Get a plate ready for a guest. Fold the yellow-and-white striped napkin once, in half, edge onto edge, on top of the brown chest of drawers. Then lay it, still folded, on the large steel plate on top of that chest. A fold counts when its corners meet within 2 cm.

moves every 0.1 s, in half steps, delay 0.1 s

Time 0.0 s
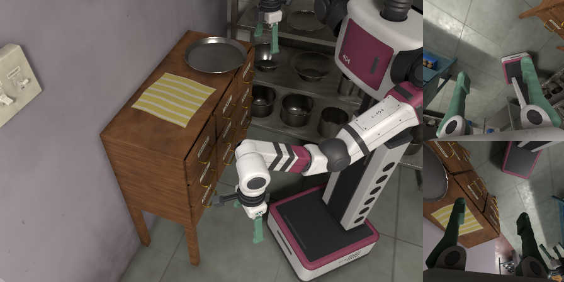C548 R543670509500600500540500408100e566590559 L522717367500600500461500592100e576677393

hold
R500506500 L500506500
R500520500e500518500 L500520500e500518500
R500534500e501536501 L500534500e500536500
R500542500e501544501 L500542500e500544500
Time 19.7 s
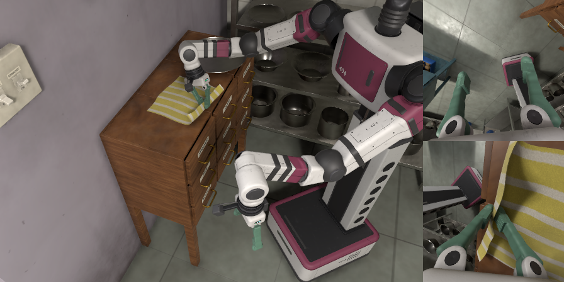C548 R490732500525593473417535544001e532686533 L522728368500600500461500592100e576688393

hold
hold
hold
hold
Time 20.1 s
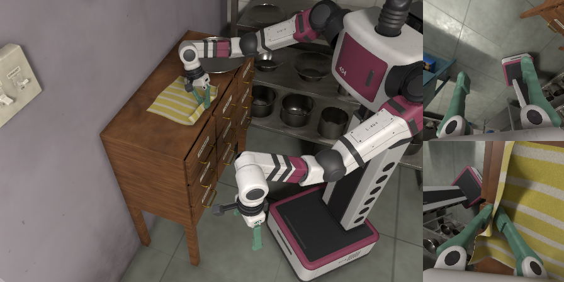C548 R490732500524593473417534543001e533686534 L522728368500600500461500592100e576688393

hold
hold
hold
hold
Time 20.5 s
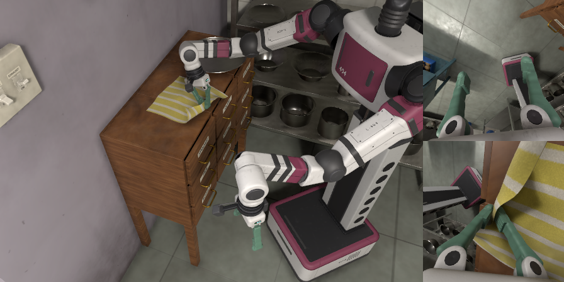C548 R490732500525593473417534543001e532686533 L522728367500600500461500592100e576688393

hold
hold
hold
hold
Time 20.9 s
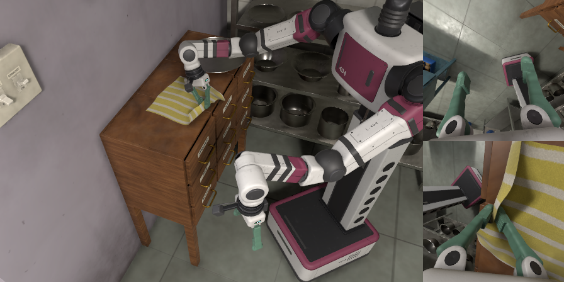C548 R490732500525593474417534544001e532686533 L522728367500600500461500592100e576688393

hold
hold
hold
hold
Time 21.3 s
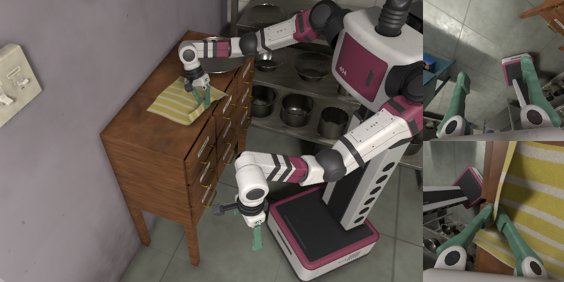C548 R490732500525593473417534543001e532686533 L522728368500600500461500592100e576688393

hold
hold
hold
hold
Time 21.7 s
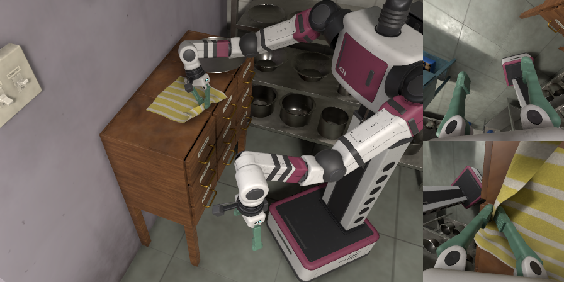C548 R490732500524593473417534543001e533686534 L522728367500600500461500592100e576688393

hold
hold
hold
hold
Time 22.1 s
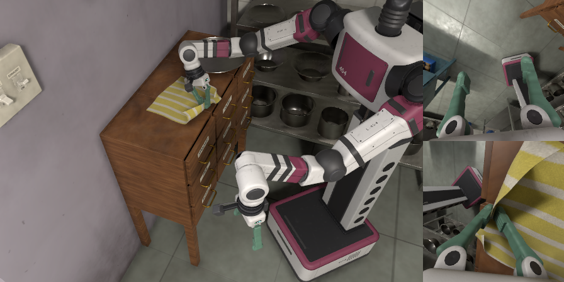C548 R490732500525593474417534543001e532686533 L522728368500600500461500592100e576688393

hold
hold
hold
hold
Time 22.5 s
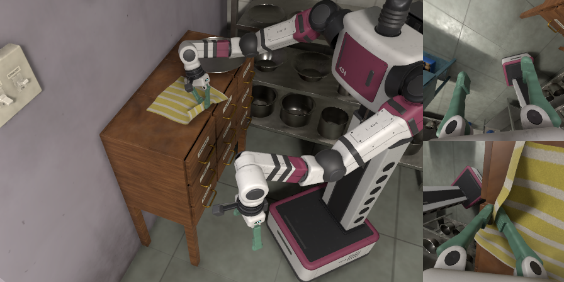C548 R490732500525593474417534544001e532686533 L522728367500600500461500592100e576688393

hold
hold
hold
hold
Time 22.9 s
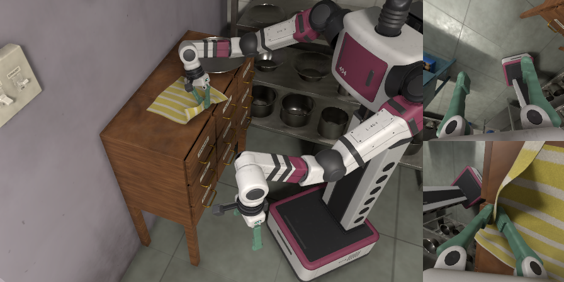C548 R490732500524593474417534543001e532686533 L522728368500600500461500592100e576688393

hold
hold
hold
hold
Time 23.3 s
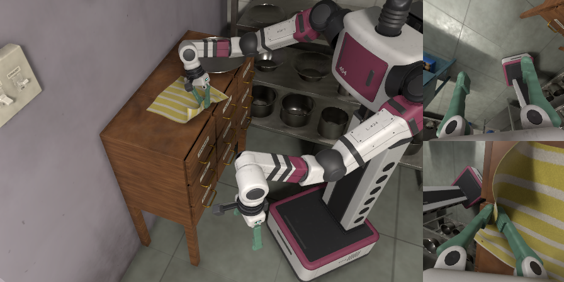C548 R490732500525593473417535544001e532686533 L522728368500600500461500592100e576688393

R493490504
R490482507
R489480508
R489480508
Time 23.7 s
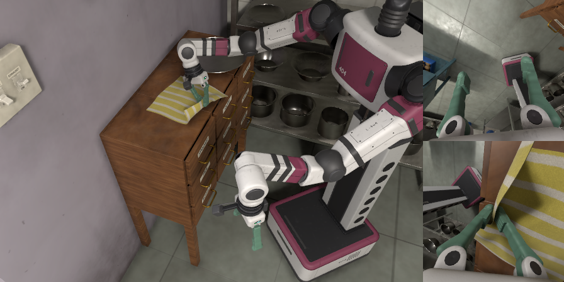C548 R488729501524593474417534544001e531684534 L522728367500600500461500592100e576688393

R493486504
hold
hold
R500500500
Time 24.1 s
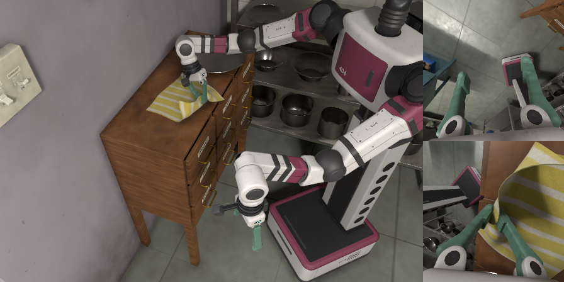C548 R487728502525593474417534543001e530682533 L522728367500600500461500592100e576688393

hold
hold
hold
hold
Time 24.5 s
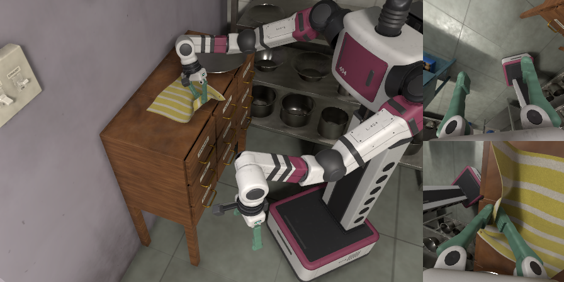C548 R487728502525593474417534544001e530682533 L522728368500600500461500592100e576688393

hold
hold
hold
hold
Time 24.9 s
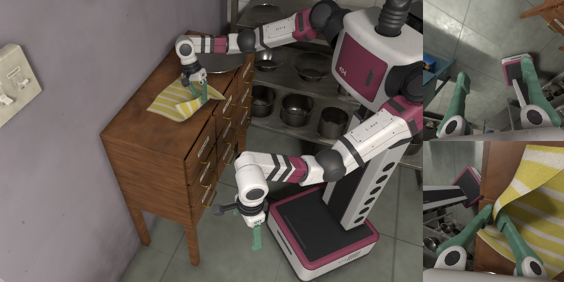C548 R487728502525593473417534543001e530682533 L522728368500600500461500592100e576688393

hold
hold
hold
hold
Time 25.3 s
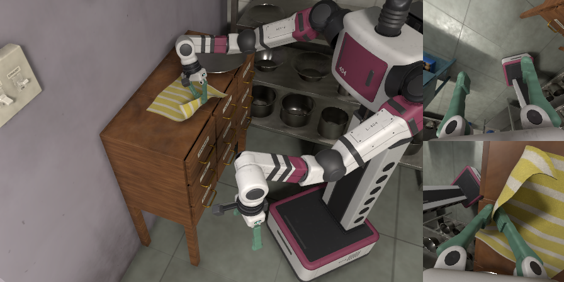C548 R487728502525593474417534544001e530682533 L522728368500600500461500592100e576688393

hold
hold
hold
hold
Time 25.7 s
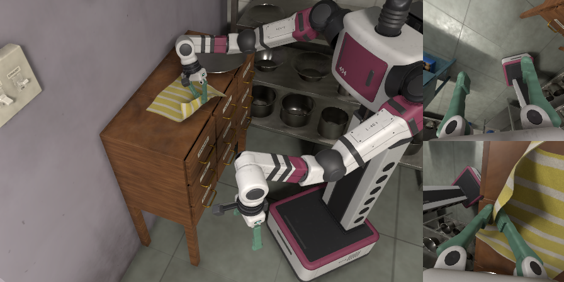C548 R487728502525593473417534544001e530682533 L522728368500600500461500592100e576688393

hold
hold
hold
hold
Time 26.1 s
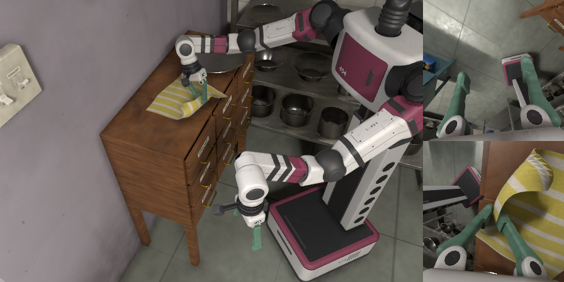C548 R487728501525593474417534544001e530682533 L522728368500600500461500592100e576688393

hold
hold
hold
hold
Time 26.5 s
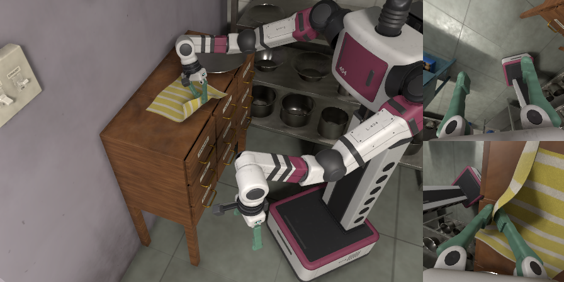C548 R487728502525593473417534543001e530682533 L522728368500600500461500592100e576688393

hold
hold
hold
hold
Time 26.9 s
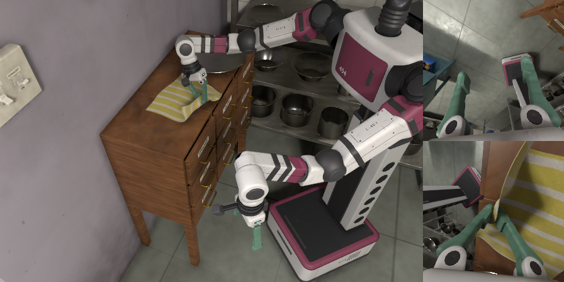C548 R487728502525593473417534544001e530682533 L522728368500600500461500592100e576688393

hold
hold
hold
hold
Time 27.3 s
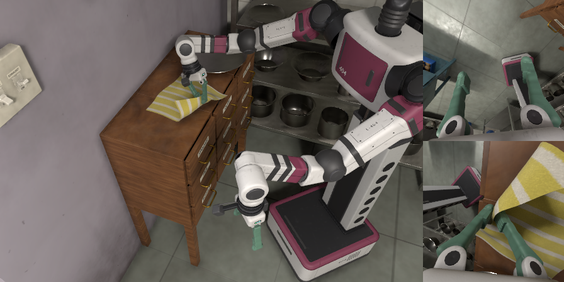C548 R487728502525593473417534544001e530682534 L522728368500600500461500592100e576688393

hold
hold
hold
hold
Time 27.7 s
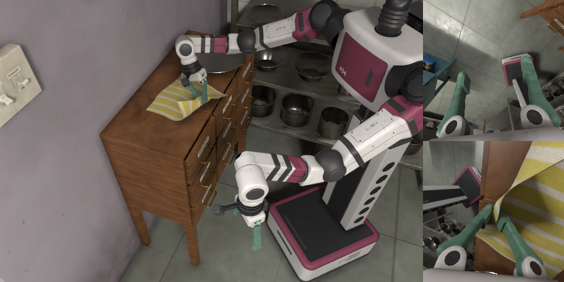C548 R487728502524593474417534544001e530682533 L522728368500600500461500592100e576688393

hold
hold
hold
hold
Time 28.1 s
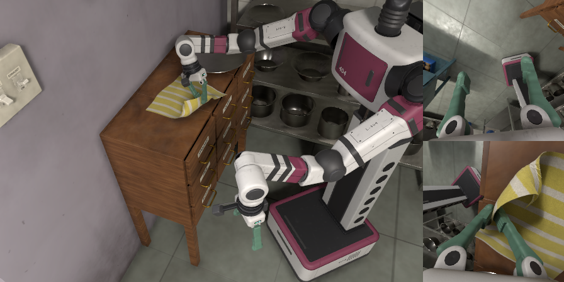C548 R487728502525593474417534543001e530682533 L522728368500600500461500592100e576688393

hold
hold
hold
hold
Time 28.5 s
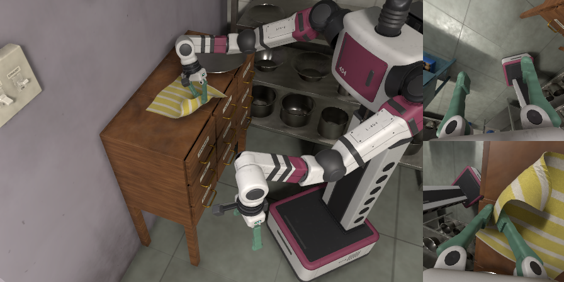C548 R487728502525593473417534544001e530682533 L522728368500600500461500592100e576688393

hold
hold
hold
hold
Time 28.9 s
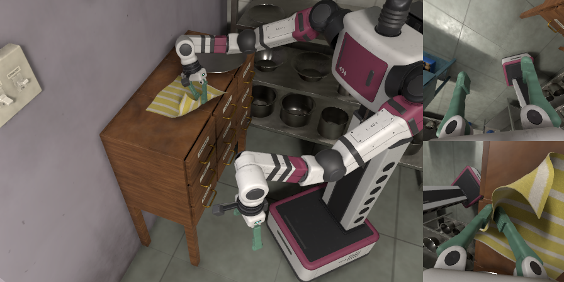C548 R487728502524593474417534544001e530682533 L522728368500600500461500592100e576688393

hold
hold
hold
hold
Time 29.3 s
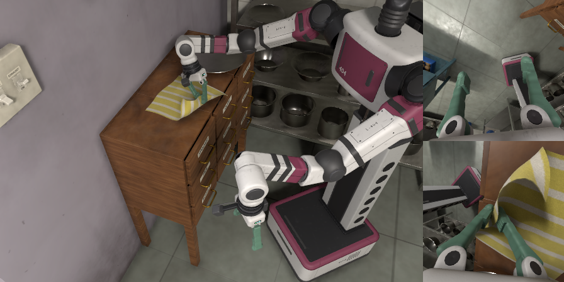C548 R487728502525593473417534544001e530682533 L522728368500600500461500592100e576688393

hold
hold
hold
hold
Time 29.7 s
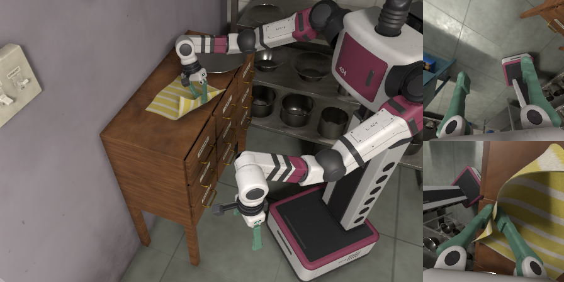C548 R487728502525593473417534544001e530682533 L522728368500600500461500592100e576688393

hold
hold
hold
hold
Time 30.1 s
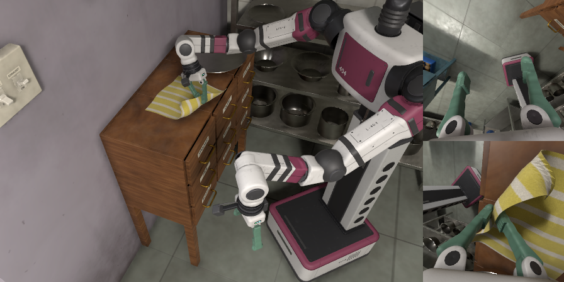C548 R487728502525593473417534543001e530682533 L522728368500600500461500592100e576688393

hold
hold
hold
hold
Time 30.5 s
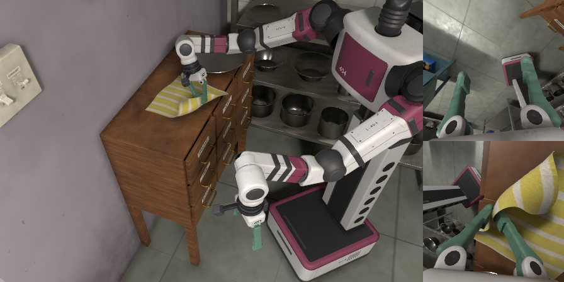C548 R487728502525593473417534543001e530682533 L522728368500600500461500592100e576688393

hold
hold
hold
hold
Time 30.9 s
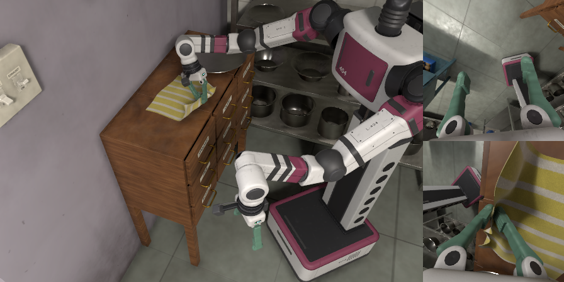C548 R487728502524593473417534544001e530682534 L522728368500600500461500592100e576688393

hold
hold
hold
hold
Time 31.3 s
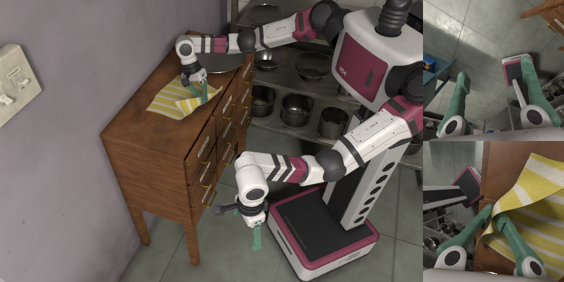C548 R487728502525593473417534544001e530682533 L522728368500600500461500592100e576688393

hold
hold
hold
hold
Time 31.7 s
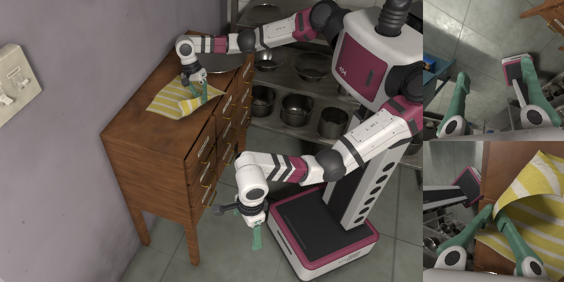C548 R487728502525593474417535544001e530682533 L522728368500600500461500592100e576688393

hold
hold
hold
hold
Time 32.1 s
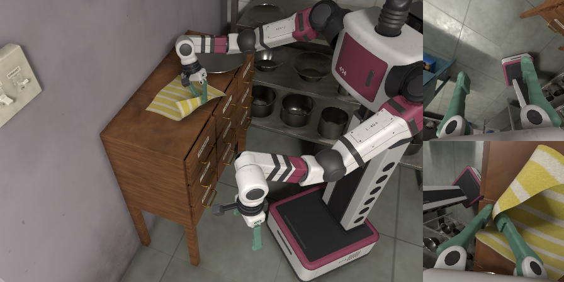C548 R487728502525593473417534543001e530682533 L522728368500600500461500592100e576688393

hold
hold
hold
hold
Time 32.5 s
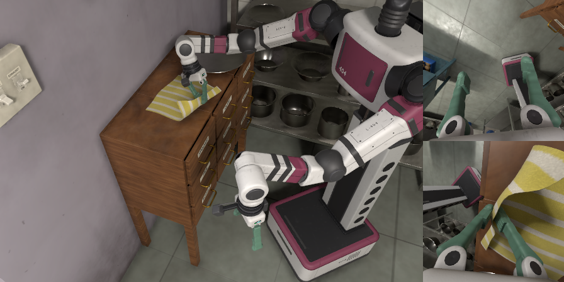C548 R487728502524593473417534544002e530682534 L522728368500600500461500592100e576688393

hold
hold
hold
hold
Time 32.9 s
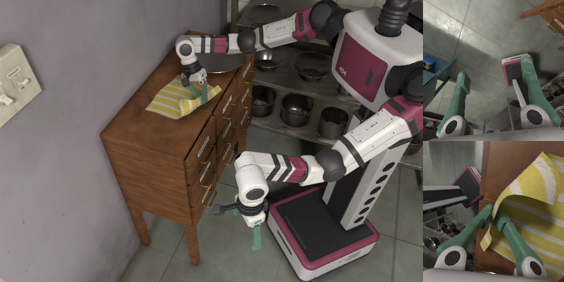C548 R487728502525593474417535544002e530682533 L522728368500600500461500592100e576688393

hold
hold
hold
hold
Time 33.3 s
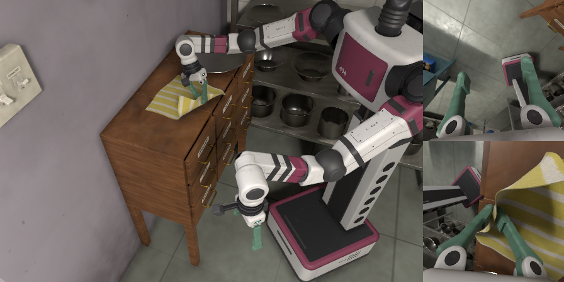C548 R487728502525593473417534544001e530682533 L522728368500600500461500592100e576688393

hold
hold
hold
hold
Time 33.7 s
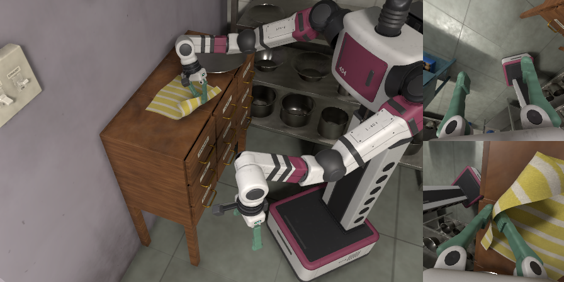C548 R487728502525593473417535543001e530682533 L522728368500600500461500592100e576688393

hold
hold
hold
hold
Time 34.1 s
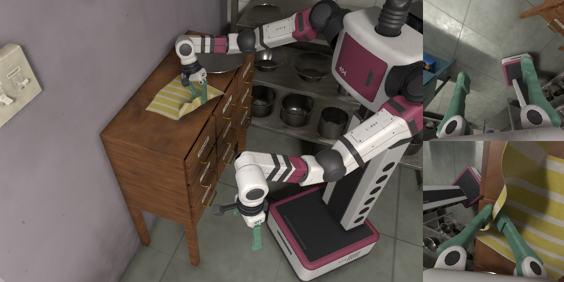C548 R487728502525593474417534544001e530682533 L522728368500600500461500592100e576688393

hold
hold
hold
hold
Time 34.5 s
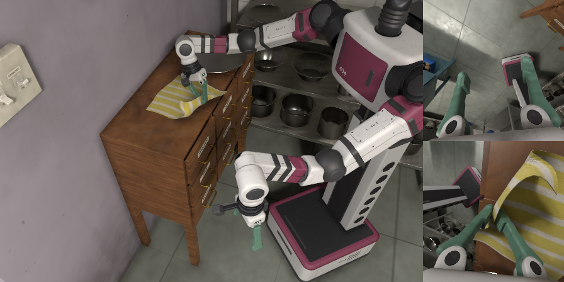C548 R487728502525593473417535543001e530682533 L522728368500600500461500592100e576688393

hold
hold
hold
hold
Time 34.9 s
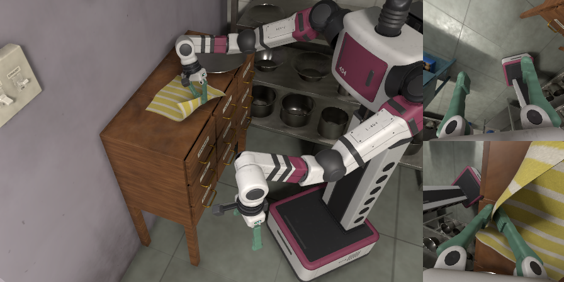C548 R487728502525593473417535543001e530682533 L522728368500600500461500592100e576688393

hold
hold
hold
hold
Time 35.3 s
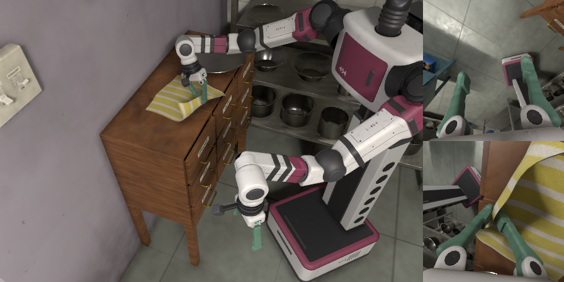C548 R487728502525593474417534544002e530682533 L522728368500600500461500592100e576688393

hold
hold
hold
hold
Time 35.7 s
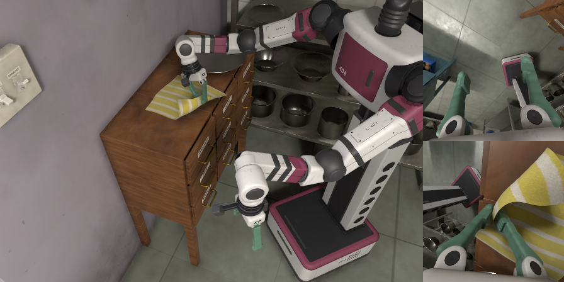C548 R487728502525593474417534544001e530682533 L522728368500600500461500592100e576688393

hold
hold
hold
hold
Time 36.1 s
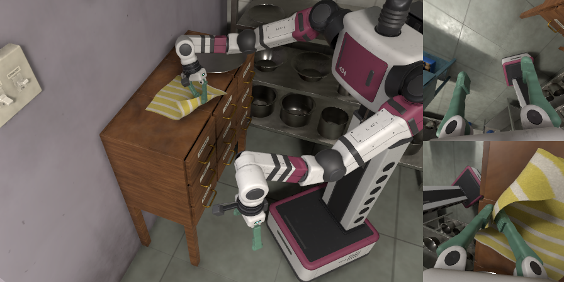C548 R487728502525593474417534544001e530682533 L522728368500600500461500592100e576688393

hold
hold
hold
hold
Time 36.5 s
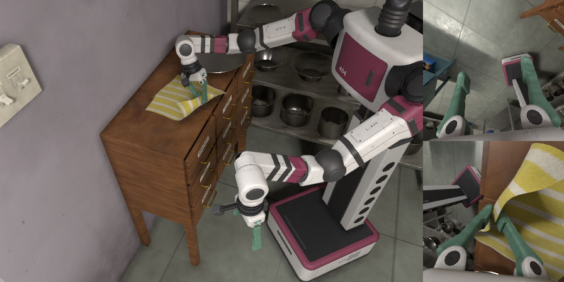C548 R487728502524593474417534543001e530682533 L522728368500600500461500592100e576688393

hold
hold
hold
hold
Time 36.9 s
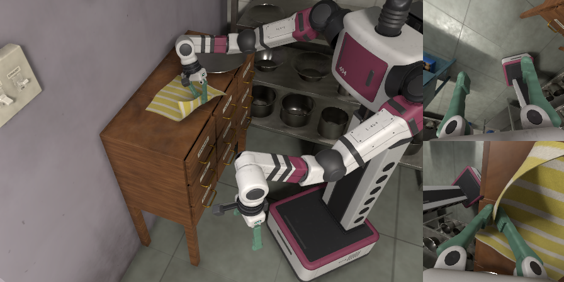C548 R487728502525593473417534544001e530682533 L522728368500600500461500592100e576688393

hold
hold
hold
hold
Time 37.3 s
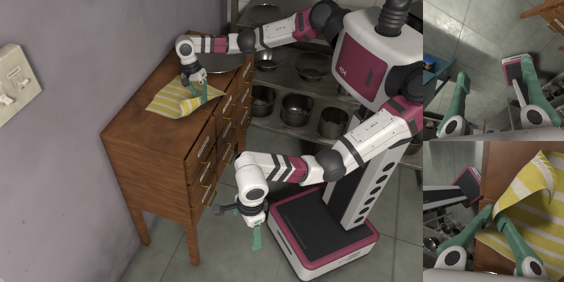C548 R487728501524593473417534544001e530682533 L522728368500600500461500592100e576688393

hold
hold
hold
hold
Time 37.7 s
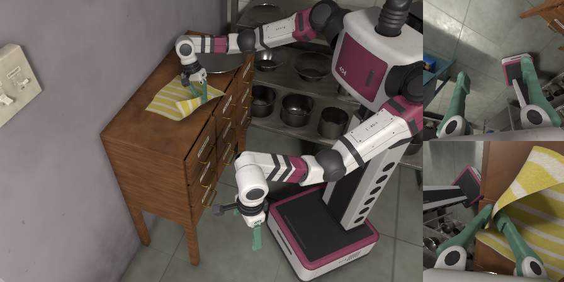C548 R487728502525593474417534543001e530682533 L522728368500600500461500592100e576688393

hold
hold
hold
R499502499
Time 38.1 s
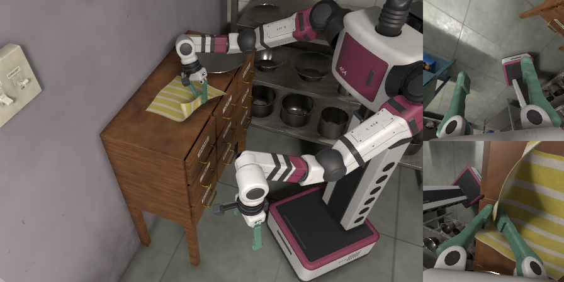C548 R487728502524593474417534544001e530682534 L522728368500600500461500592100e576688393

hold
hold
hold
hold
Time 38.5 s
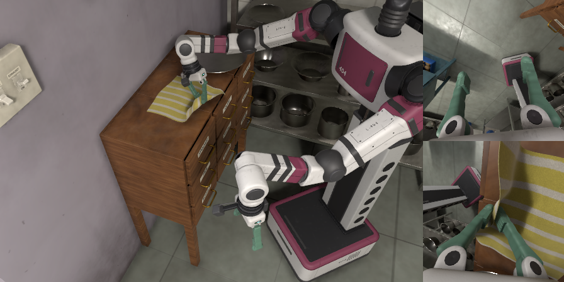C548 R487728502525593473417534544001e530682533 L522728368500600500461500592100e576688393

hold
hold
hold
hold
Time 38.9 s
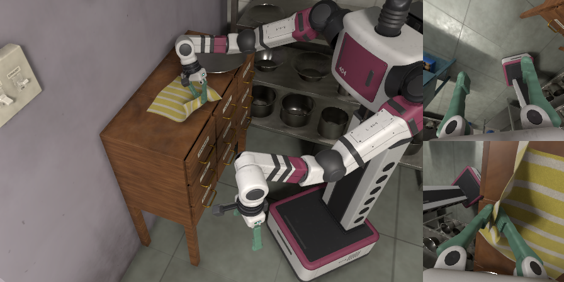C548 R487728502525593474417534543002e530682533 L522728367500600500461500592100e576688393

hold
hold
hold
hold
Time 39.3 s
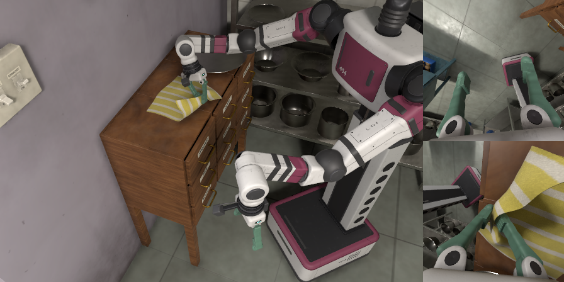C548 R487728502525593474417534543001e530682533 L522728367500600500461500592100e576688393

hold
hold
hold
hold
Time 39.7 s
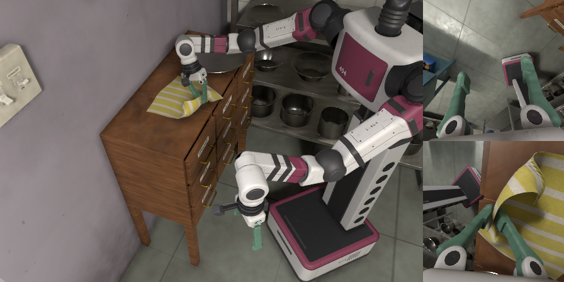C548 R487728502525593473417535543001e530682533 L522728368500600500461500592100e576688393

hold
hold
hold
hold
